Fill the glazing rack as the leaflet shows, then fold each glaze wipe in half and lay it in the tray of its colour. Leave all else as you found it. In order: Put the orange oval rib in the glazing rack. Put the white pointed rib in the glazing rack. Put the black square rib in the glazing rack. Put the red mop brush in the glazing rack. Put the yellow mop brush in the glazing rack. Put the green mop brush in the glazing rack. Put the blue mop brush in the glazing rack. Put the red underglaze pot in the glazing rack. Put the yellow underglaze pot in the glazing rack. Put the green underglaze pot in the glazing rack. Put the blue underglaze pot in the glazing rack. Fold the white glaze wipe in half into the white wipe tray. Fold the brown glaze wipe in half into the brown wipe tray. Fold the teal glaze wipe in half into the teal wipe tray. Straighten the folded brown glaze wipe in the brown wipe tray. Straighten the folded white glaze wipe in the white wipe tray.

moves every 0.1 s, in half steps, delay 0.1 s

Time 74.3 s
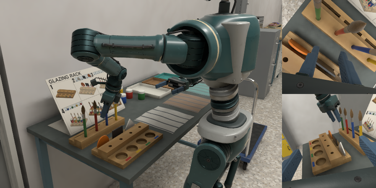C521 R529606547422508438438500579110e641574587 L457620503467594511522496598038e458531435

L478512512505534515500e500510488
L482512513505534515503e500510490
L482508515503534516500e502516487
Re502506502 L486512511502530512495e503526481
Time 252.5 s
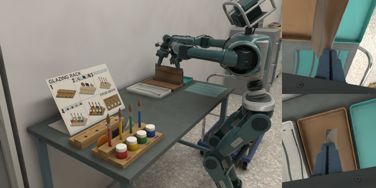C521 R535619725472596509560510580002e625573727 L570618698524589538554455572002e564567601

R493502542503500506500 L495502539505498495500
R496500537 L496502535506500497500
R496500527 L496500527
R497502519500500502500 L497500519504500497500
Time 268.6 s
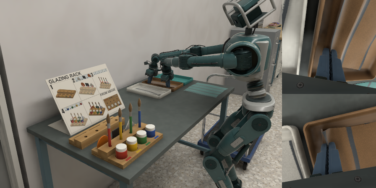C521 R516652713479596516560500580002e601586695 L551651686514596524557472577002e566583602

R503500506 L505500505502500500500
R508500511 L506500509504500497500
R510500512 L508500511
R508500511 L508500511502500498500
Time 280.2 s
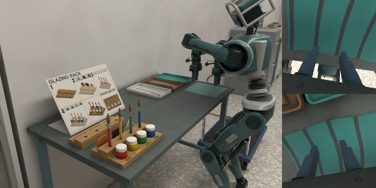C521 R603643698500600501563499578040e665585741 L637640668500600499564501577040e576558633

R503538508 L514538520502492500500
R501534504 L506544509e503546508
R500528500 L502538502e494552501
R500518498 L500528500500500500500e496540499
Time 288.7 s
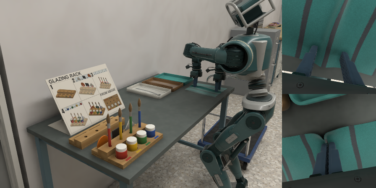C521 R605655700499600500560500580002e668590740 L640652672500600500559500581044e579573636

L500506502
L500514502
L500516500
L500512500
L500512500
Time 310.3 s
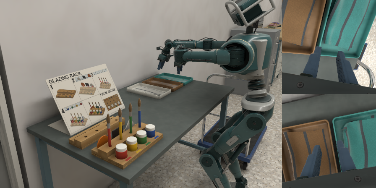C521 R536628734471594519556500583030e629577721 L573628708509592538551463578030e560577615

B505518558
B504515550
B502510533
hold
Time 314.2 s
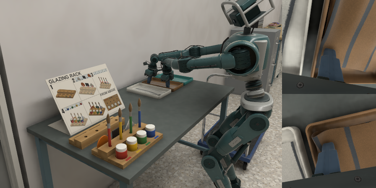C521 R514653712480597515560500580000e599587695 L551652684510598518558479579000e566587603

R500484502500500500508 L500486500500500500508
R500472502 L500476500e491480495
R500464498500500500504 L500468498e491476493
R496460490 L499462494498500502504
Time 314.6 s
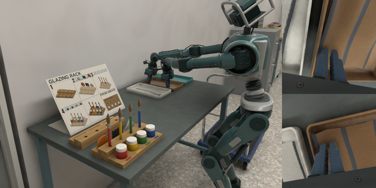C521 R514649712480597515560500580006e600585698 L551648684510598518558479579006e564584602

R497460484500498500511 L498460490496500503510
R498468476 L499466482493500505500
R497470472500498500507 L500468476491498506508
R496474464 L503472471489498508500
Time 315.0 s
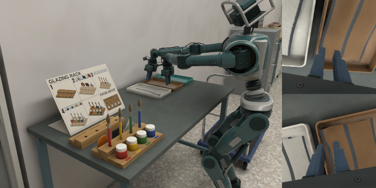C521 R514641709479597515559500581022e600582699 L551641682507599515558484580020e562579599

R498476462502498500507 L503474469487498508507
R498478464502498502500 L503478469485498509500
R497478468500498502500 L501478469487496508503
R498482474500498500500 L500484478489498508500
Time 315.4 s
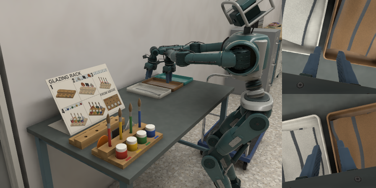C521 R513636701479596516558500582032e600580699 L551635675501600506557495582034e560575597

R499488480500498500500 L499488484493498505500
R498496490 L501494494
R500500498500500500505 L500498498498500500500
L500500500
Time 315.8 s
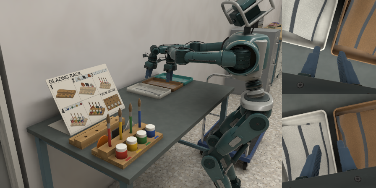C521 R513634698478596516557500582032e600580699 L551633673497600502556500583034e559573596

R500500500
hold
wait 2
B501501500
R500500500500500500503 B501503499
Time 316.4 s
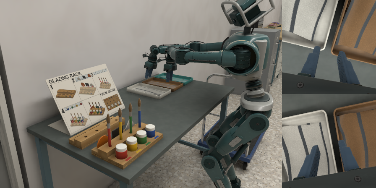C521 R513634698478596516557500582037e599580698 L551633672497600502556500583034e559573596

B502506499
R500500500500500500494 B503508499
B504509499
B504508499
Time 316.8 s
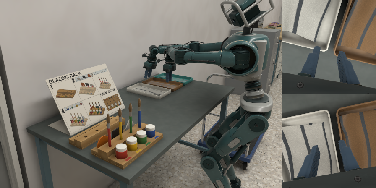C521 R511634696478596516557500582034e598580697 L549633671497600502557500582034e558573595

B504507499
B503505499
B501503499
hold
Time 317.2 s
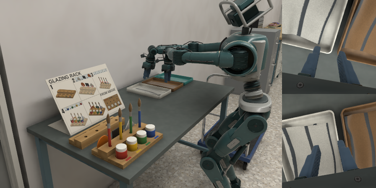C521 R509634695479596516558499582034e596580695 L547633669497600502557500582034e555573593

hold
hold
hold
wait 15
R509496505500500500505 L493498495500500502503
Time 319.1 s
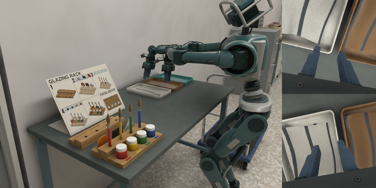C521 R509634695479596516558500582034e596580695 L547633669497600502557500582034e555573593

R522490510500500498507 L484498491503500504494
R538482518498502498500 L473496484505502505500
R551476524497502496504 L464496478505502507491
R562474528497502496500 L459494473505502507500
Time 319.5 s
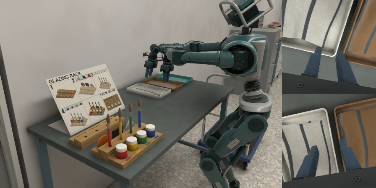C521 R516630698480597515558500581045e601580704 L542633666494600504558500582024e553573588

R566474527497502496505 L459492473506502509496
R571478524497502494500 L455492473506502509500
R574480520497502494504 L454494478508502511496
R573482514497502494500 L451500486508500511500
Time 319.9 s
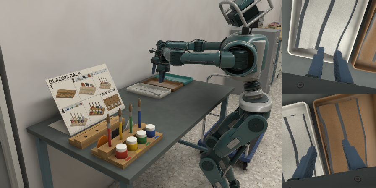C521 R529626703482597514559499581053e610579714 L534631661488599508559500581016e550572582

R575484510495502495503 L448504493508500513497
R578488505495500493500 L447506499511500514500
R580490503495500493504 L446506503511500514497
R579492501497500492500e555492535 L449510511511500514500e500502498
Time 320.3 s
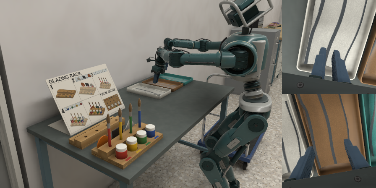C521 R547623704486598511560500580061e624579725 L522632660478596516559500581009e548573577

R581492500495500493504 L450514517511502514500
R579492499495500493500 L451514521511502514500
R577492499495500493503 L451514523511500514500
R577494497495500493500 L453514524511500514500
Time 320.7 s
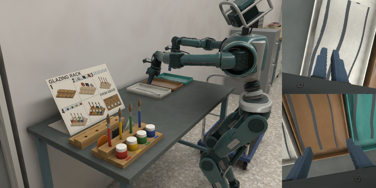C521 R561621704489599508560500580068e633578730 L513635663470593522559500580009e548574578

R579496497495500493504 L453514522511500514503
R578496495495500493500 L453512522511500514503
R577494497495500493504 L455514522511500514494
R577492497497500492500 L457520522511500514500
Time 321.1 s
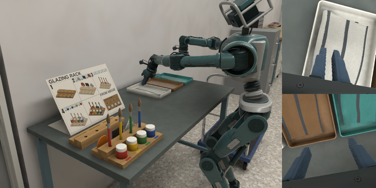C521 R578620703494600505560500580075e645578735 L503638668461587529559500580012e550578582

R577492499497500492503 L461528519508500513500
R575494497495500493500 L470536513505500507500
R568494496495500495500 L483538509503500504500
R554494497497500496500 L493532505
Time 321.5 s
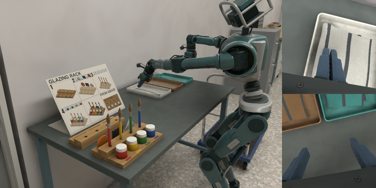C521 R593618703498600502560499580079e658576737 L496644671455583533559500580002e553583586

R536496498497500496500 L496522503
R518498499 L496512503
R506500499500500498504
hold
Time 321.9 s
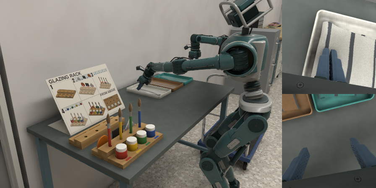C521 R600618703500600501560500580080e666575737 L495648672454582533559501580002e555586589

R500500500500500500497
hold
hold
hold
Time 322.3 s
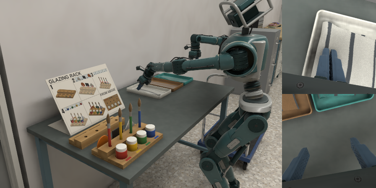C521 R600618703500600501560499580080e666575737 L495648672454582533559500580002e555586589

L500502500
L500504500
L502508502
L500510502
L500512502
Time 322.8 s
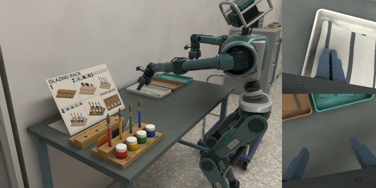C521 R600618703500600501560499580080e666575737 L495649672454583533559500580002e555587590

L500510498
L499508496
L494504491
L492502491
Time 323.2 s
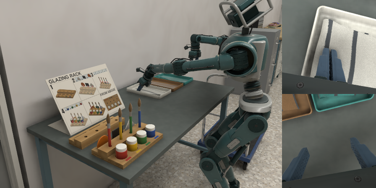C521 R600618703500600501560499580080e666575737 L495651672454583533559500580002e556588590

L492500489
L492500489
L492500489
L493500493
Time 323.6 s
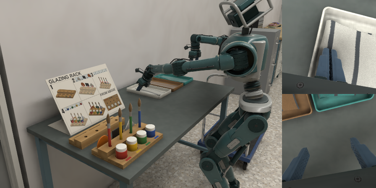C521 R600618703500600501560499580080e666575737 L493651669454582533559500580002e555588588

L495500493
Le497492496
hold
hold
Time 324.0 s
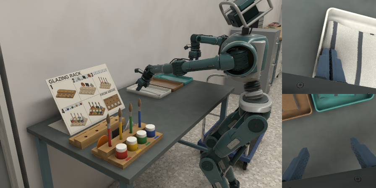C521 R600618703500600501560499580080e666575737 L492651668454582533559500580002e554587587

L500500500
hold
L500500502
L503502506
L508504509
L510502510
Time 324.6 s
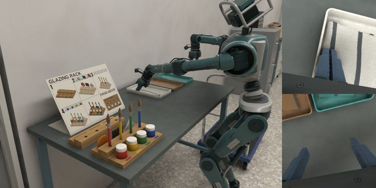C521 R600618703500600501560499580080e666575737 L493651669454582533559500580002e555587588

L510502510
L508502511
L506500509
L505500507
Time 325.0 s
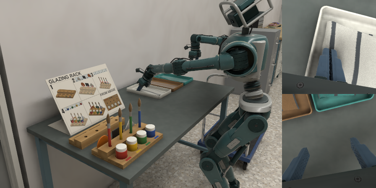C521 R600618703500600501560499580080e666575737 L494651671454582533559500580002e555587589

hold
hold
hold
L500494500
L500486500500500500505
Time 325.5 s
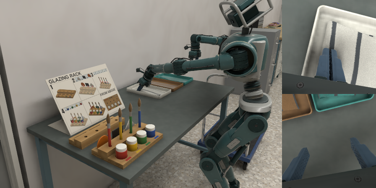C521 R600618703500600501560499580080e666575737 L495651672454582533559500580002e556587590

L500476500
L498468500500500500514
L496464503500500498500
L495462505500500498515
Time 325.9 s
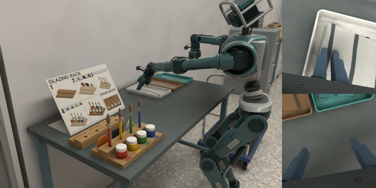C521 R600618703500600501560499580080e666575737 L495647672454582533559500580013e554585589

L495462507497500496500
L493464507497500496509
L495470507
L496482503
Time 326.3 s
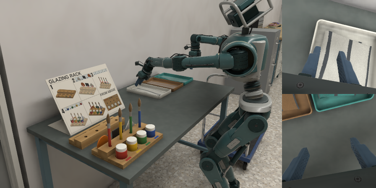C521 R600618703500600501560499580080e666575737 L494639673456584532559500580034e555581591

hold
hold
hold
hold
L497500496500498498500 B500500498
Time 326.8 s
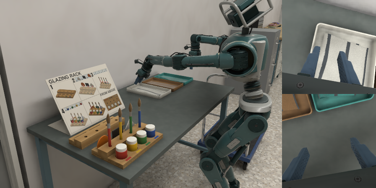C521 R600618703500600501560499580080e666575737 L493637673456584532559500580034e555580591

L497500492 B500501496
L496500489500498500500 B500502494
L493500485498496502500 B500503492
L491500481498496500500 B500503490
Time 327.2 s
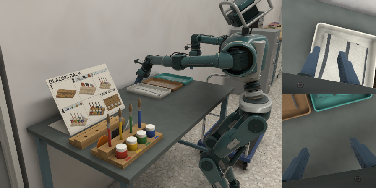C521 R601618703500600501561499579080e667575737 L493637673457584532559500581034e554580591

L488498480500496500500 B499503488
L488498476500494500500 B499503486
L487500474500494500500 B500504484
L487500470500492500500 B500505483
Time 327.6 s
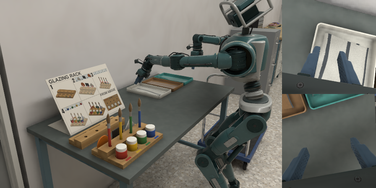C521 R605618703500600501564499577080e671575735 L494636673456584531559501581034e552580590

L484502466500492500500 B500506482
L484500464500492500500e485490472 B499506481
L483500462500492500500 B499506479
L483500460500492500500 B500506478
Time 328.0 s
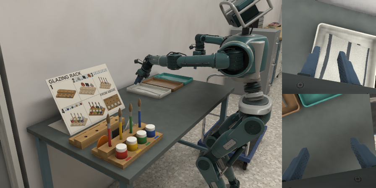C521 R610618704500600501568499574080e677575732 L493636673456584531559500581034e547579588

L481500459500490500500 B500506476
L478500457500490500500 B500506476
L480500457500490500500 B499507476
L480500457500490500500 B499507475
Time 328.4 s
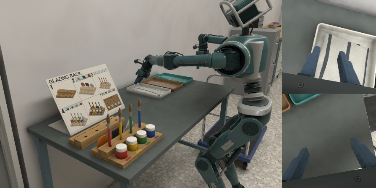C521 R616618704500600501573500569080e685575728 L493636673456584532559500581034e542578586

L480502457500490498500 B499507475
L480500457500490498500 B500507475
L480500457500490500500 B500507475
L480500457500490500500 B500507475
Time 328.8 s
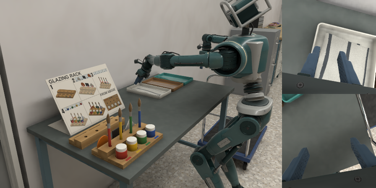C521 R623618704500600501578500563080e695575721 L493636673457584532559500581034e535577584

L480500457500490500500 B499506476
L481500459500490500500 B499506477
L481500461500492500500e489490469 B499506477
L481500463500492500500 B500506478
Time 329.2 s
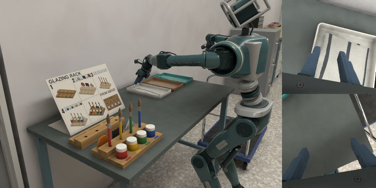C521 R629618703500600501582500558080e701575717 L493637673456584532559500581034e532577583

L484500464500492500500 B500506480
L486502466498492500500 B500506481
L486502468500492500500 B499505482
L487500472500494500500 B499504483
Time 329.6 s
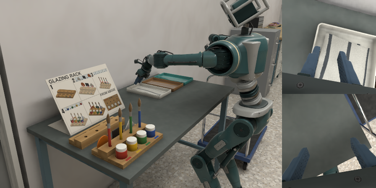C521 R635618702500600501585499552080e709574710 L493636673456584532559500581034e526575582

L488500476500494500500 B500504486
L488500480 B500504487
R498500500 L491500481500496500500 B500503489
L493500483500496500500 B500502491
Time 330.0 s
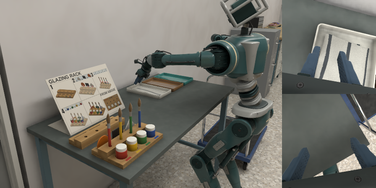C521 R638618701500600501587499549080e711574707 L493637673456584532559500580034e524575582

L496500489 B500502493
L497502492500498498500 B500501495
L497500494
hold
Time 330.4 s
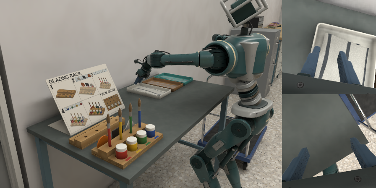C521 R639618701500600501588499548080e714574705 L493637673457584532559500581034e523575582

hold
hold
R487502494500498502503
R469502487501496504495
R448504479501492504500 L496502501500500498500
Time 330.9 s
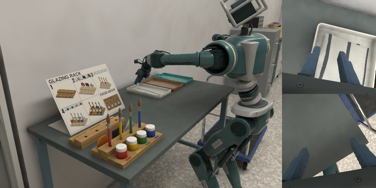C521 R639618701500600501588500548082e713574705 L493636673457584532559500581034e523575582

R431506473501488506488 L494504501
R420508469501486508500 L496506503498500498500
R415508468502486510496 L498506502498500498500
R413510468502488510500 L498504502498500498500
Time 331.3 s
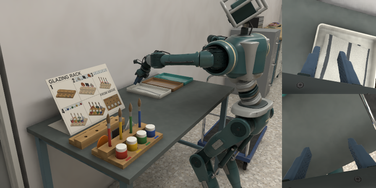C521 R625619696495600502584503555071e700578710 L492637673458585531559500581034e523575583

R411510467500486510495 L496504503
R411510468500486510500 L496504503497500496500
R411510468502486510496e419508502
R411508467502486510500 L498502502
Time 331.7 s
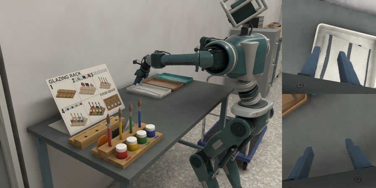C521 R607621689489599501578508563062e683581712 L492638674459586530559500581034e524576584

R409506467502486510496 L498504502500500498500
R411506467502486510500 L496504503
R413506466502488510496 L496506501498500498500
R415506466502488510500 L498504500498500498500
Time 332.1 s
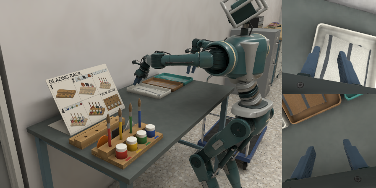C521 R588623682482598501570512570054e665583711 L491639674460587529559500581034e524577585

R415508464502488510497 L498502500497500496500
R415510464503490508500 L496504501
R414510462503492508496
R416512462505492507500 L496504501498500498500
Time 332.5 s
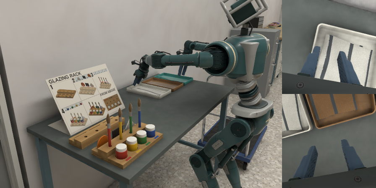C521 R568625674476597501563515576043e646585704 L491640674462588528559500581034e525577586

R420514461505494507500 L496504503
R422516461505496505500 L498504502498500498500
R424518458507498505495 L498504502500500498500
R422518457507500505500 L496502503499500496500
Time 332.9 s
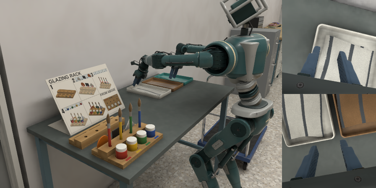C521 R551628665473596503559514579039e631585694 L490640675463589526559500581034e525578588

R419518455507500505500 L496502503
R421520455509500503500 L496502503498500498500
R426524456509502503496 L498504500498500498500
R434536459509502503500 L496504501
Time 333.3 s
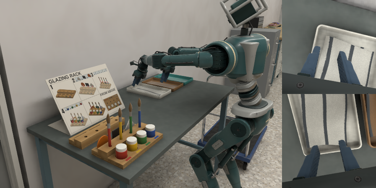C521 R534632656471595508559511580034e617584679 L489641675465590526559500581034e526578589

R450550466508500501500 L496504501498500498500
R468548477508500497500 L498502502
R484538487506500497500 L498502502
R493520495
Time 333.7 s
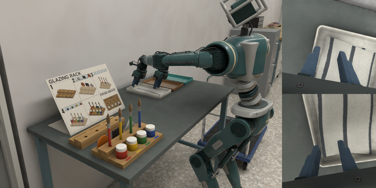C521 R525641649472595514559506580034e611586667 L489642675466591525559500581034e527578590

hold
hold
hold
R500502500500500500503 L500502500500500500497
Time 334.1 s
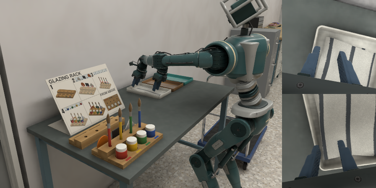C521 R524642649472595515559505581034e611587666 L489642676466591525559500581034e527578591

R496504501 L498504500498500500500
R494508501498500500491 L498508500496500503496
R494508501496500503500 L498510500496500503500
R494508501496500503490 L498510500494500503496
